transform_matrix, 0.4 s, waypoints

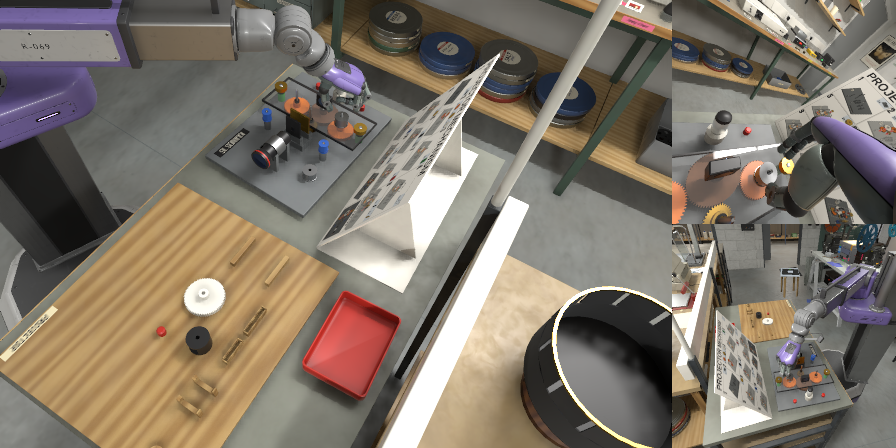R 417 643 101, 0 0 -100, 44 90 0, 43, tips 15 19 122, 23 76 123, 7 76 123, -9 31 78, -18 32 70. Base. Camera 1033 111 842, -42 37 -83, 59 80 6
matrix: -0.900 0.436 0.004 0.417 0.436 0.900 -0.004 0.643 -0.006 -0.002 -1.000 0.101; gripper: 0.043; thumb: 0.015 0.019 0.122; index: 0.023 0.076 0.123; middle: 0.007 0.076 0.123; ring: -0.009 0.031 0.078; little: -0.018 0.032 0.070
base: 0.000 0.000 0.000

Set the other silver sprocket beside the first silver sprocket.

matrix: -0.900 0.436 0.004 0.417 0.436 0.900 -0.002 0.644 -0.004 0.000 -1.000 0.090; gripper: 0.042; middle: 0.006 0.076 0.123; ring: -0.008 0.032 0.077
